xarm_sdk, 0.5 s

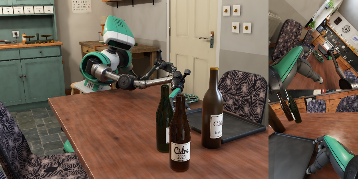R 777 -530 770, 55 -42 -73, -62 -79 -1, 67, tips 5 -13 121, 19 96 127, 6 43 74, -10 40 66, -21 39 60. L 541 51 872, -3 -99 -13, -100 3 -3, 96, tips 15 12 123, 21 -106 124, 4 -106 125, -13 -107 122, -28 -104 102. Camera 1049 -1851 1238, -35 90 -25, 93 36 -3
right.set_servo_cartesian([777.1, -530.4, 770.1, -179.1, -43.4, -38.7])
right.set_gripper_position(595)
right.move_thumb(5.5, -12.5, 121.4)
right.move_index(19.0, 95.8, 126.5)
right.move_middle(5.9, 43.5, 74.0)
right.move_ring(-9.5, 40.2, 65.8)
right.move_little(-21.0, 39.4, 59.5)
left.set_servo_cartesian([540.8, 51.4, 871.6, -167.1, -82.4, -104.8])
left.set_gripper_position(850)
left.move_thumb(15.1, 12.0, 123.1)
left.move_index(21.1, -105.6, 124.2)
left.move_middle(4.0, -106.2, 125.3)
left.move_ring(-12.5, -106.9, 121.5)
left.move_little(-28.1, -104.4, 102.2)

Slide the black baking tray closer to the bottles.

right.set_servo_cartesian([763.9, -522.9, 761.3, -176.4, -42.9, -46.8])
right.set_gripper_position(597)
right.move_thumb(26.9, -9.1, 123.5)
right.move_index(-1.8, 100.4, 121.4)
right.move_middle(5.9, 43.5, 73.3)
right.move_little(-20.9, 39.5, 59.7)
left.set_servo_cartesian([541.4, 50.7, 871.1, -167.7, -82.3, -104.2])
